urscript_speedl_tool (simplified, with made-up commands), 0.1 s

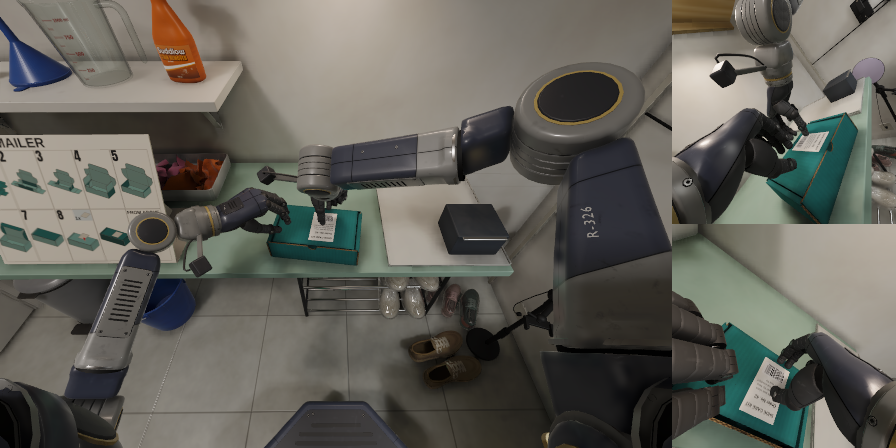R -29 468 447, 0 100 -2, 12 2 99, 36, tips 15 21 124, 24 72 125, 6 73 125, -10 40 66, -21 39 59. L -120 441 390, 51 79 34, -66 61 -44, 14, tips 14 -27 127, 21 -56 126, 4 -56 125, -12 -57 122, -28 -58 109. Base. Head 0 49. Camera 560, 0 75 66, 100 0 0

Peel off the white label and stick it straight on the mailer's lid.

right: speedl(in_tool([-0.003, -0.014, 0.072, -0.19, -0.01, -0.03]), a=5)
right: rq_move(160)
right: set_thumb([0.000, 0.000, 0.000])
right: set_index([0.000, 0.000, 0.000])
right: set_middle([0.000, 0.000, 0.000])
right: set_ring([0.000, 0.000, 0.000])
right: set_little([0.000, 0.000, 0.000])
left: speedl(in_tool([-0.147, 0.126, -0.146, -0.47, -0.10, -0.10]), a=5)
left: rq_move(245)
left: set_thumb([0.000, 0.000, 0.000])
left: set_index([0.000, 0.000, 0.000])
left: set_middle([0.000, 0.000, 0.000])
left: set_ring([0.000, 0.000, 0.000])
left: set_little([0.000, 0.000, 0.000])
set_base([0.000, 0.000, 0.00])
set_head([0.00, 0.00])
